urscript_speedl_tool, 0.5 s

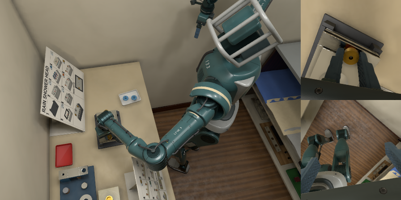R 332 848 987, 0 100 0, 46 0 89, 110. L -146 1113 444, -1 100 0, -89 -1 -46, 24. Base. Camera 1195, 5 85 52, 100 -6 0

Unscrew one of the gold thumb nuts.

speedl(in_tool([0.000, 0.000, 0.000, 0.00, 0.00, 0.00]), a=5) # right
rq_move(0) # right
speedl(in_tool([0.000, 0.001, 0.000, 0.00, 0.00, 0.68]), a=5) # left
rq_move(164) # left
set_base([0.000, 0.000, 0.000])
